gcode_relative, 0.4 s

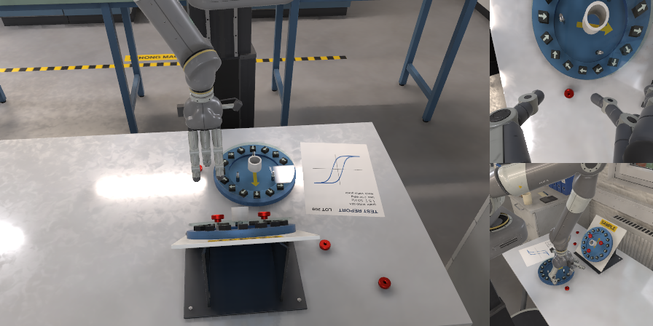R 299 -109 831, 0 0 -100, 100 -8 0, 87, tips 0 -63 175, 30 124 157, 0 47 178, -30 121 160. Base. Camera 1176 -184 1600, -71 15 -69, 20 98 1

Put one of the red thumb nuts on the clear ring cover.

G91 G1 X-6.9 Y-24.6 Z-28.0 A0.1 B0.0 C-4.8 S55.4
M100 (thumb) 0.0 10.9 -0.2
M100 (middle) 0.0 -13.3 0.1
